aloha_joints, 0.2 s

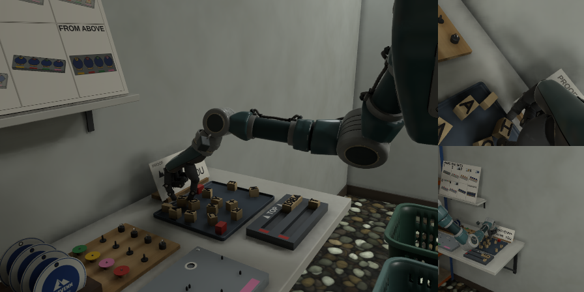R joints 20 33 -14 80 44 -58 -14, 596 -280 29, 0 0 -100, 95 31 0, 16, tips 15 25 124, 15 68 126, 6 43 75, -10 40 66, -21 39 60. Torso joints 779. Base. Camera 87 390 412, 49 -83 -29, -87 -50 -3
[0.358, 0.575, -0.242, 1.401, 0.762, -1.019, -0.239, 0.16, 0.015, 0.025, 0.124, 0.015, 0.068, 0.126, 0.006, 0.043, 0.075, -0.010, 0.040, 0.066, -0.021, 0.039, 0.060, 0.779, 0.000, 0.000, 0.000]

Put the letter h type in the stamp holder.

[0.357, 0.576, -0.242, 1.401, 0.762, -1.019, -0.239, 0.09, 0.015, 0.030, 0.124, 0.015, 0.062, 0.126, 0.006, 0.043, 0.075, -0.010, 0.040, 0.066, -0.021, 0.039, 0.059, 0.779, 0.000, 0.000, 0.000]
